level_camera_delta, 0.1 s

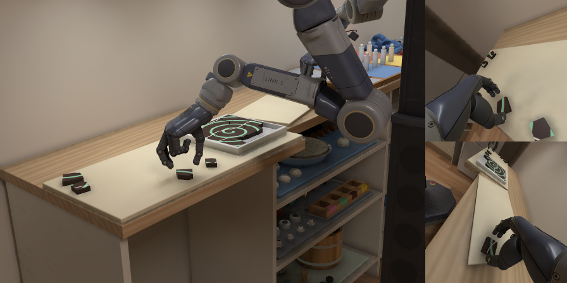R 335 487 1909, -2 100 0, -83 -1 -56, 48, tips 15 16 125, 23 78 126, 6 78 125, -10 40 66, -21 39 59. L -85 480 1217, -2 100 0, 99 2 17, 45, tips 15 -17 124, 24 -76 125, 6 -76 125, -10 -40 66, -21 -39 59. Base. Camera 532, -1 34 94, 100 4 0

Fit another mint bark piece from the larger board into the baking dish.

R500500500500500500501t500500500i500500500m500500500r500500500l500500500 L501506499500500500499t500500500m500500500r500500500l500500500 B500500500
